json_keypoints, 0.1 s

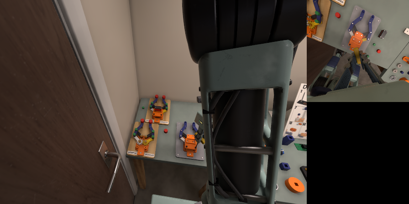R 363 -15 948, 0 1 -100, 64 -76 -1, 14. Base. Camera -1 146 1537, 68 10 -73, 14 -99 0
{"arm": {"points": [363.5, -15.4, 1068.1, 352.0, -1.7, 948.2, 374.2, -27.9, 948.0]}, "base": [0.0, 0.0, 0.000]}

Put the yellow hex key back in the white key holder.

{"arm": {"points": [363.6, -15.7, 1068.1, 356.7, -7.5, 948.1, 369.7, -22.7, 948.0]}, "base": [0.0, -0.1, 0.000]}
